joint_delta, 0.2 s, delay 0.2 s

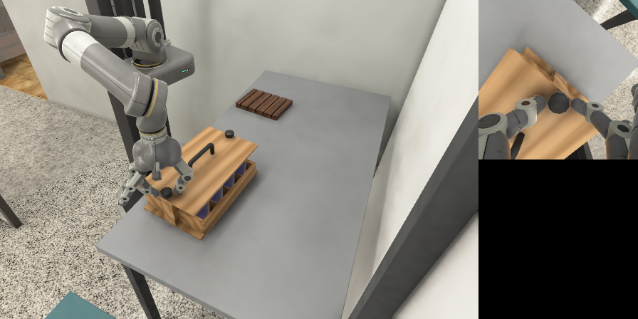R joints 71 68 74 74 -95 99 101, 604 -376 142, 0 0 -100, -67 -74 0, 37, tips 0 -31 176, 30 109 169, 0 29 178, -30 107 170. Torso joints 779. Base. Camera 1117 -679 741, -49 57 -66, 76 65 0

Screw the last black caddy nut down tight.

R499494494502507494052501t500499500i500515489m500499500r500517488 B500500500
